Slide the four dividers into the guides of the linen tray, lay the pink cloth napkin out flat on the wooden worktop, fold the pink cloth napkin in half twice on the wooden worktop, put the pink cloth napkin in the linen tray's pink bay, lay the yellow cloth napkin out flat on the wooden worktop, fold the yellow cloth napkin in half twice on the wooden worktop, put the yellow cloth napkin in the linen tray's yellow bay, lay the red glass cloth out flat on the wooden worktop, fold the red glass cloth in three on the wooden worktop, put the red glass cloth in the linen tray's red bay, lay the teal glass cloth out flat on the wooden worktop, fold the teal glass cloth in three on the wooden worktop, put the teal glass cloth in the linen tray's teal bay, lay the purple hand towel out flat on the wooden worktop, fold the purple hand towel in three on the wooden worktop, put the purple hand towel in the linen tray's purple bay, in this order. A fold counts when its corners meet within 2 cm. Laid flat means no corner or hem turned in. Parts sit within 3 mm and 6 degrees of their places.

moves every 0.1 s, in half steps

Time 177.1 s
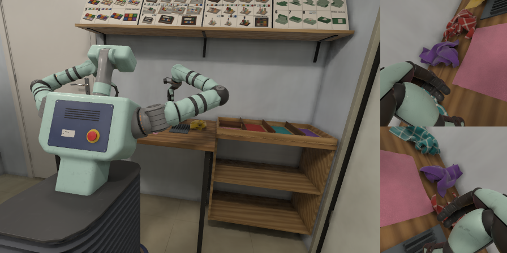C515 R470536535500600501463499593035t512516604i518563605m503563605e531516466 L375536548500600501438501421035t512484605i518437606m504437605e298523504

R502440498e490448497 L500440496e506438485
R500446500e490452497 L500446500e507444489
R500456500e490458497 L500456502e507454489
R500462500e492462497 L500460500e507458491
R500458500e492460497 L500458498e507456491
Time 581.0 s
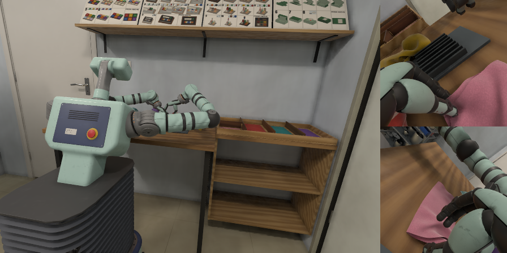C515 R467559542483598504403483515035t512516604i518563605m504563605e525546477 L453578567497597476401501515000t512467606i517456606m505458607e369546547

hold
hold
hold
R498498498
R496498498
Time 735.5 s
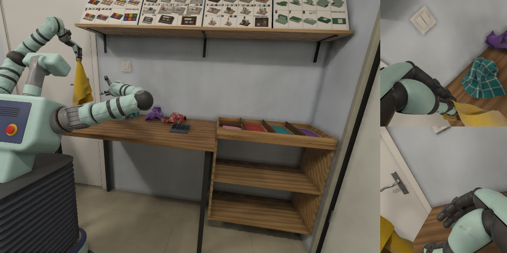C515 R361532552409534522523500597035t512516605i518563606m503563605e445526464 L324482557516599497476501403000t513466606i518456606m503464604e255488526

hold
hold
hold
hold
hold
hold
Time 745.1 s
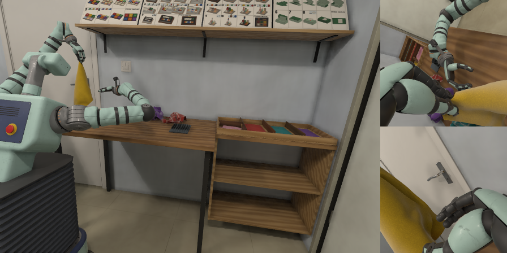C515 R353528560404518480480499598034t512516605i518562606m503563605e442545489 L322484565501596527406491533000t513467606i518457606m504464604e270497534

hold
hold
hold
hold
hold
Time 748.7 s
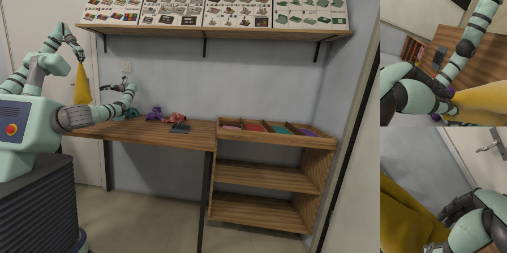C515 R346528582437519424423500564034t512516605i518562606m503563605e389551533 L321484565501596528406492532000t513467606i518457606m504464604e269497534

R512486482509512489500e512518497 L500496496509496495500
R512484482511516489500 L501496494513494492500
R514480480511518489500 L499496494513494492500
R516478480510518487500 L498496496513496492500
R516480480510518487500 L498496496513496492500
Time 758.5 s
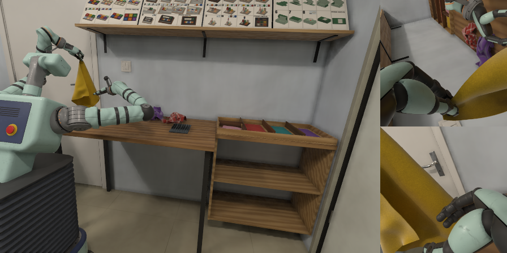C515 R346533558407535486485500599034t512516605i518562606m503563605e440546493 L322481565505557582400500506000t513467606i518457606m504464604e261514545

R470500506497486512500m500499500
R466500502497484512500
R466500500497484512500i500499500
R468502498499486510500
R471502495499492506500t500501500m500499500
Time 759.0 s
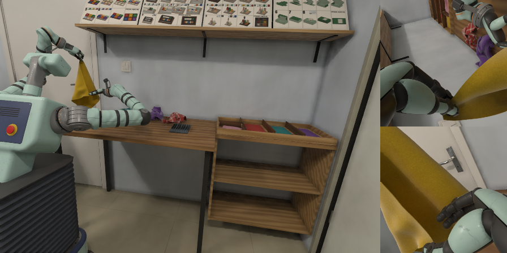C515 R337534559407524473472500596033t512516605i518562606m503562605e435555502 L322481565505557582400500506000t513467606i518457606m504464604e261514545

R475502491498494504500
R476502489i500499500
R479502490500496502500t500501500
R479502490500494502500
R481502492
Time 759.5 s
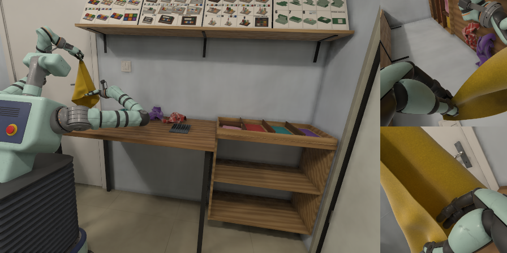C515 R331535556408522468467500595031t513517605i518561606m503561605e432557506 L322481565506557582400500506000t513467606i518457606m504464604e261514545

R483500492498498502500
R489498493500498502500
R496496497500498500500
R498496498
hold
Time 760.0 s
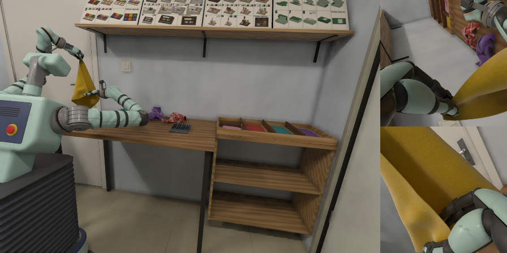C515 R330535556408521467466500594031t513517605i518561606m503561605e431558507 L322481565506557582400500506000t513467606i518457606m504464604e261514545

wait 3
Rt500502500i500498500m500499500
Rt501508498i500494498m500497499
R498496496t500502500i500498500m500499500
Rt500508498i500494499m500497499
Rt499499500i500501500m500499500
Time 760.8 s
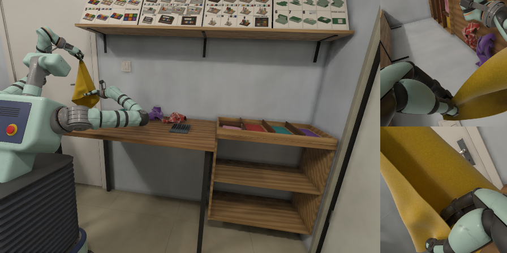C515 R330535556408521467466500594023t513522604i518556605m503559605e431557507 L322481565506557582400500506000t513467606i518457606m504464604e261514545

R498496498t500503500i500496500m500496500
R496496498t500501501m500496501
R496496497t500502501m500496501
Rt500503500i500496500m500495500
Ri500499500m500497499
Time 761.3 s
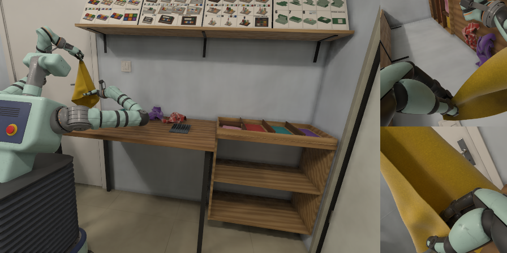C515 R329535555408521467466500594013t513526604i518551605m503553606e431557507 L322481565506557582400500506000t513467606i518457606m504464604e261514545

Rt500506499i500497499m500497499
Rt500501500i500499500m500498500
Rt500501500i500499500m500499500
Rt501508497i500494498m500497499
Rt500501500i500499500m500499500
Rt500506498i500497499m500498499
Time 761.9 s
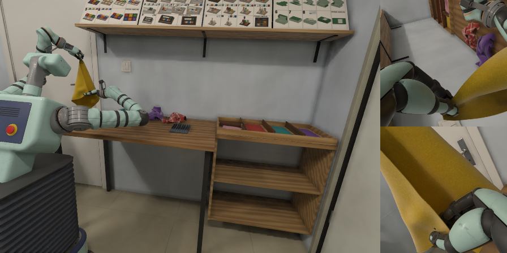C515 R329535555408521467466500594003t513533603i518547604m503549605e431557507 L322481565506557582400500506000t513467606i518457606m504464604e261514545

Rt501510497i500494498m500496499
Rt500498501i500502501m500500501
Rt499493502i500504502m500502501
Rt500496502i500502501m500499501
Rt500501501i500496500m500495500
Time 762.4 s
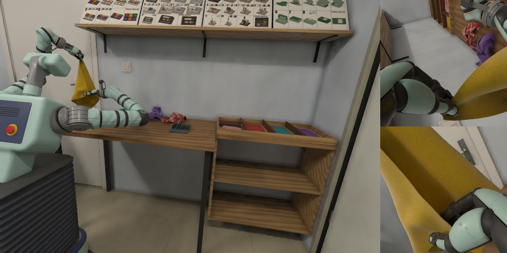C515 R329535555408521467466500594006t513530604i518549605m503549605e431557507 L322481565506557582400500506000t513467606i518457606m504464604e261514545

Rt500504501i500495500m500495500
Rt500504500i500495500m500495500
Rt500505500i500495500m500495500
Rt500506500i500495499m500495500
Ri500494498m500495499
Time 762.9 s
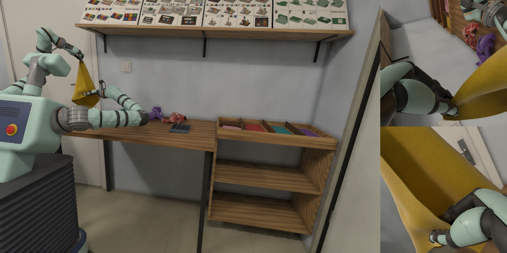C515 R329535555408521467466500594000t513533606i518544606m503542606e431557507 L322481565506557582400500506000t513467606i518457606m504464604e261514545

Rt500507499i500497499m500498499
Rt501514496i499491497m501494497
Rt502522492i498487495m501491496
Rt503526489i497483492m501489495
Rt503526489
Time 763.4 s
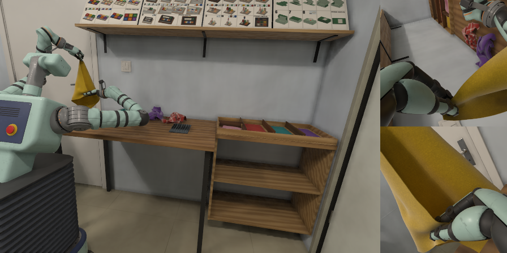C515 R329535555408521467466500594000t513536606i521541605m503539606e431557507 L322481565506557582400500506000t513467606i518457606m504464604e261514545

hold
hold
Ri497484492
hold
hold
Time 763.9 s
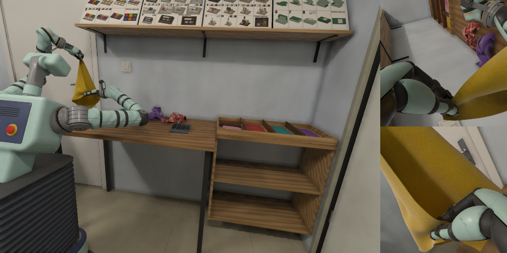C515 R329535555408521467466500594000t513537605i519542605m505539606e431557507 L322481565506557582400500506000t513467606i518457606m504464604e261514545

hold
hold
hold
hold
hold
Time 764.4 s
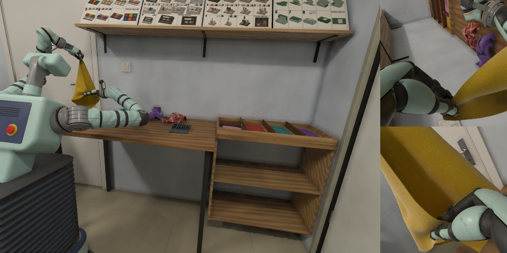C515 R329535555408521467466500594000t513537605i519542605m505539606e431557507 L322481565506557582400500506000t513467606i518457606m504464604e261514545

R504492500502502496500 L494498499498496496500
R512486501503506490500 L490502501495490493500
R516482500506508483500 L486504504491486489500
R516480500508508479500 L485504506488482487500
R518478502506510479500 L483506506488480485500e491510505
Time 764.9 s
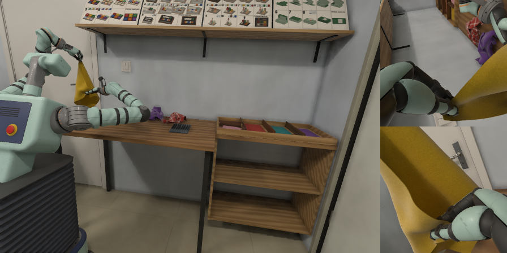C515 R333533556410532472471501596000t513537605i519542605m505539606e433550505 L320483567502562578400508496000t513467606i518457606m504465604e258515546

R520478502505510477500 L483508506486480486500
R522478501507510477500 L483506506486480486500
R521480504507510477500 L481508508488480485500
R519478506505510477500 L483508508488480485500
R519478506505510477500 L483508508486480486500
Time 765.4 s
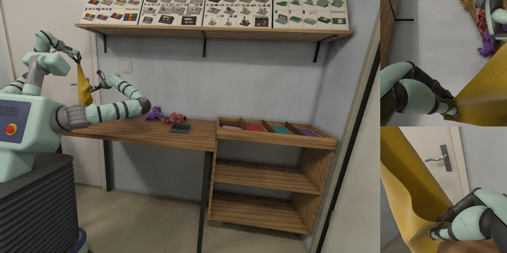C515 R339528558416552483481501598000t513537605i519542605m505539606e434538502 L315486569497571570405520475000t513466606i518457606m504464604e253515546

R517476508507508477500 L483510510486480486500
R515474510509506475500 L481512512488480485500
R512474513511506474500 L481514512488480485500
R512474513511508474500 L480516515486480486500
R512474513509508473500 L482518516486480486500
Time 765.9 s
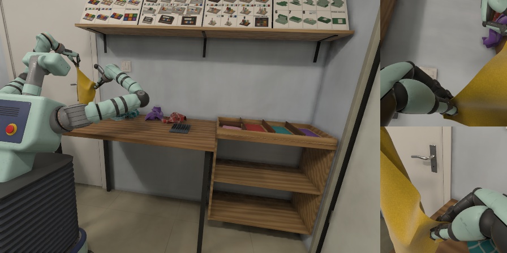C515 R345523562430571494488496599000t513537605i518542605m505539606e431529503 L311491573495580559416528454000t513465606i518456606m504464604e247517546

R510476513509508473500 L482518514488480485500
R512476513509508475500 L481518512488480485500e489518505
R511476511511506474500 L481518512488480485500
R511476511511506473500 L484518514488480487500
R509474511509508475500 L484516514486480488500
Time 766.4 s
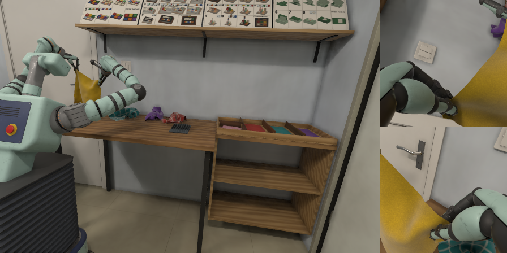C515 R349517567450586505492490599000t513537605i518542605m505539606e426521506 L306497577496587548430532436000t513465606i518456606m504464604e242519546

R506478513509508475500 L486514514486480486500
R502480514511508473500 L488514514488480485500
R502480516511506473500 L488516514488480485500
R502480516509506475500 L487516512488480485500
R504480516509508475500 L487514510488482485500
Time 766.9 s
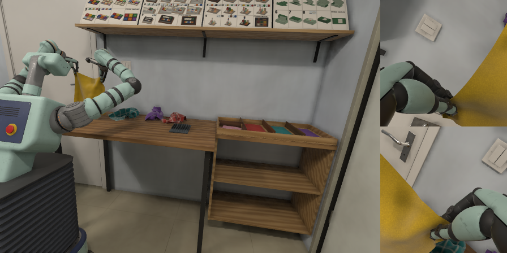C515 R351512572473595515495483598000t513537605i518542605m505539606e419513509 L303502582500593536449532420000t512465606i518456606m504464604e238520545

R504478516511508474500 L489514509488482487500
R502480514511508474500 L489514509488480487500
R501482512511506474500 L489512509488480487500
R501486510508504479500 L491510507491484489500
R503488510506504485500 L495508505493490491500
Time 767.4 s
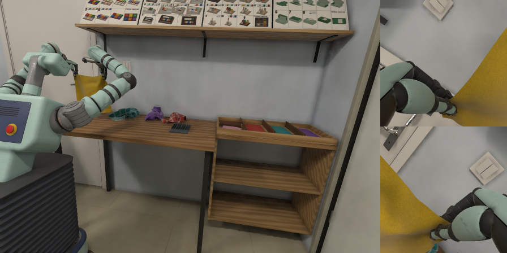C515 R352508576496597524497476597000t513537605i518542605m505539606e412508511 L300507585507596527468527409000t512464606i518456606m504464604e235521544

hold
R502496498502502498500
R502496496
R500496498
hold
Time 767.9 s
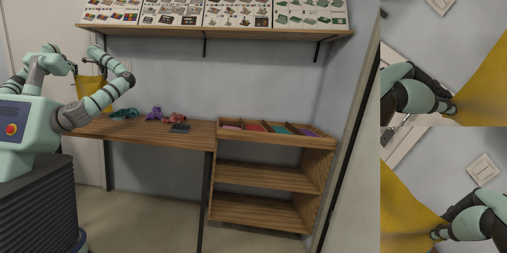C515 R353507577500597526497474596000t513537605i518542605m505539606e411507511 L300507585508596525470526408000t512464606i518456606m504464604e234521544

hold
L500498498500498500500
hold
R502498498
hold
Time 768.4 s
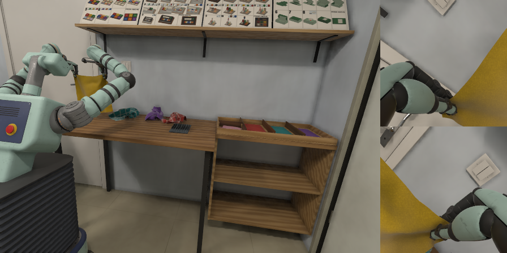C515 R353508577500597526497474597000t513537605i518542605m505539606e411507511 L300508585508596525470526408000t512464606i518456606m504464604e234521544

hold
hold
hold
hold
hold
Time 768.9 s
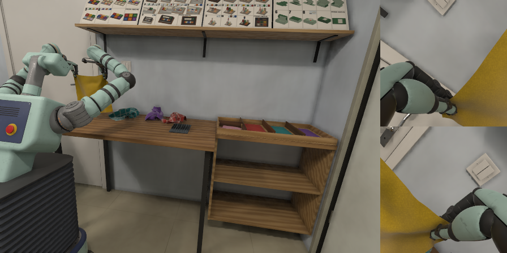C515 R353508578500597526497474597000t513537605i518542605m505539606e411507511 L300508585508596525470526408000t512464606i518456606m504464604e234521544

hold
hold
R500500498504500500500 L500498498504500500500
R500502500510500499500 L500500500510500497500
R502504502516500500500 L500504502515500494500e497534510
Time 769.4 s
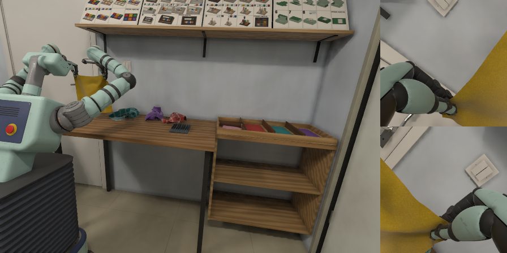C515 R353508578500596528497472596000t513537605i518542605m505539606e412508511 L300508585508596527471529409000t512464606i518456606m504464604e234522544

R502504504518502500500 L500506504519498494500e497540512
R502506504520502500500 L501506506519498494500
R502508504522502501500 L501506506519498494500
R504506503522502501500 L500504504521498493500
R504506502520502500500 L500506502522498495500
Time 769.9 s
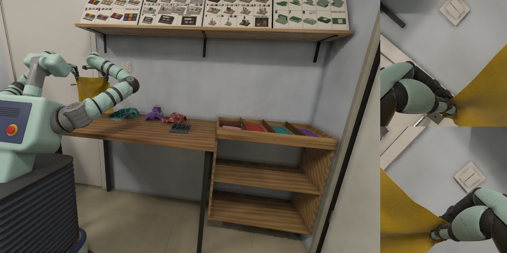C515 R354511580500588547499453588000t513536605i518541605m505539606e417513511 L300510588514588546475548416000t512464606i518457606m504464604e231531546

R502506502516502500500t502525489 L500506502516500496500
R500504502512502501500 L500504502512500497500
R500500500506500499500
R500498498 L502498498
hold
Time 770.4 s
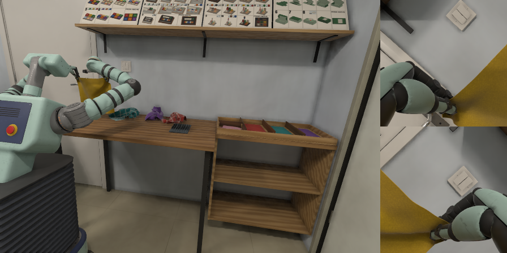C515 R354512581501583555500445583000t513536605i518541605m505539606e419516511 L300511589516583554476556421000t512464606i518457606m504464604e230535547

hold
hold
hold
L500498498
L502498498
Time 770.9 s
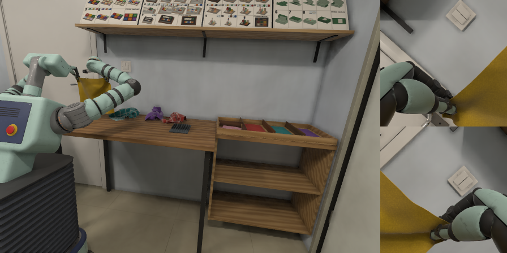C515 R354512581501583555500445583000t513536605i518541605m505539606e419516511 L300512589516583554476556421000t512464606i518457606m504464604e230535547

hold
hold
hold
R500496498 L500496498
R500496500 L500496500
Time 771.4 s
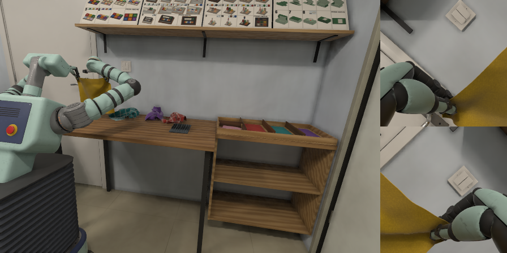C515 R354512581501583555500445583000t513536605i518541605m505539606e419516511 L300512589516583554476556421000t512464606i518457606m504464604e230535547

R500496502 L500496502 B498500500
R502498504 L502498502 B497501500
R502496502 L502496502 B496501500
R501496506 L501496506 B495500500
R501496510 L503498510 B494500500
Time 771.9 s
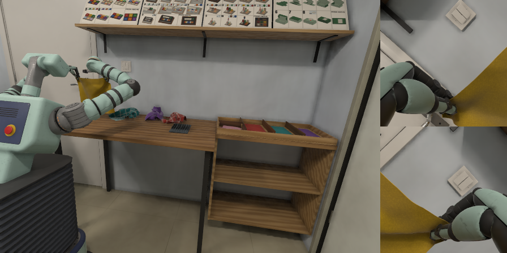C515 R354512582501583555500445583000t513536605i518541605m505539606e418516510 L300512590516583554476556421000t512464606i518457606m504464604e231536545

R505496511 L505496511 B493501500
R504498514 L504496514 B491501500
R502498516502500500500 L504496516 B490501500
R504496516 L506496515 B490501500
R506496517 L506496517 B489501501
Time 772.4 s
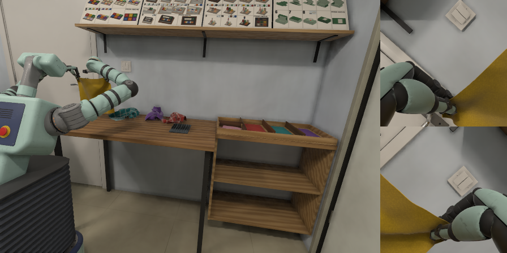C515 R354512582501583555500445583000t513536605i518541605m505539606e416518506 L301511590516583554476556421000t512464606i518457606m504464604e232537542

R509498521 L507498521 B488501501
R507496521 L507496521 B487501500
R507496523 L507496521 B487501500
R507496523 L507496523 B486501500
R507498527 L507498527 B485502500
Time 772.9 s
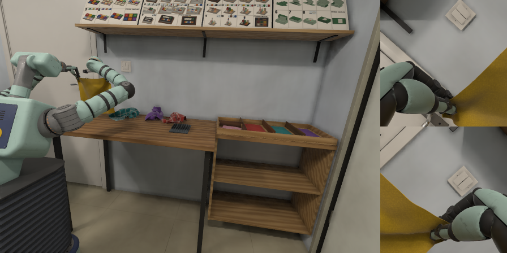C515 R355512582500583555500445583000t513536605i518541605m505539606e412519502 L301512590515583553476556420000t512464606i518457606m504464604e234538536

R507496527 L507496527 B485502500
R505496528 L505496528 B485501500
R507498527e489502509 L508496529 B484501500
R512498529 L512496529 B484502501
R509494527 L509496525 B483502501
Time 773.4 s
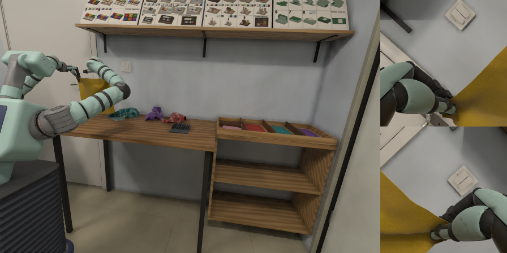C515 R355512582501583555499445583000t513536605i518541605m505539606e408520496 L301511590515583553476556420000t512464606i518457606m504464604e236537529

R506496530 L506498530 B483501500
R508496529 L508496529 B483501500
R510498531 L510496529 B483502500
R510498529 L510498529 B484502500
R507496527502502500500 L508496529 B484502500
